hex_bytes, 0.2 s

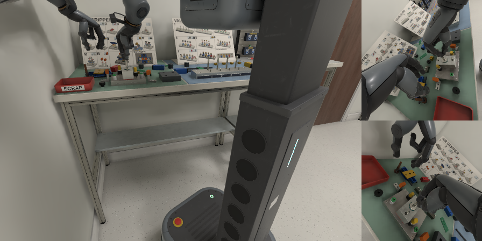R -240 139 833, -6 100 7, -60 -9 80, 0, tips 16 39 123, 24 48 123, 6 58 125, -14 43 56. L -362 98 820, 0 100 0, -53 0 -85, 36, tips 16 -21 124, 26 -73 124, 6 -73 125, -13 -40 67. Base. Camera 1104, 0 48 88, 100 -1 0

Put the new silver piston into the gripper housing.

8017F588F800800800FFF800800800800800800800800800800800800800800800800800800A0E800800800800800800800800800800800800800800800
